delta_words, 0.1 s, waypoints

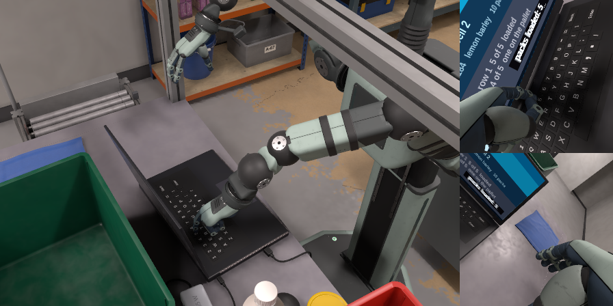R -95 676 976, 0 100 0, -87 0 -49, 81, tips 13 -10 103, 18 89 104, 3 90 105, -11 90 102. L -26 849 626, 14 99 2, 98 -14 16, 0, tips 28 -65 79, 24 -92 101, 4 -34 54, -9 -32 49. Camera 1932, 0 70 71, 100 0 0

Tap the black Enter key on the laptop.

R right 0 tipaway 0 L left 2 up 7 away 7 tipaway 0t500499500i501499500m500501500r500501501
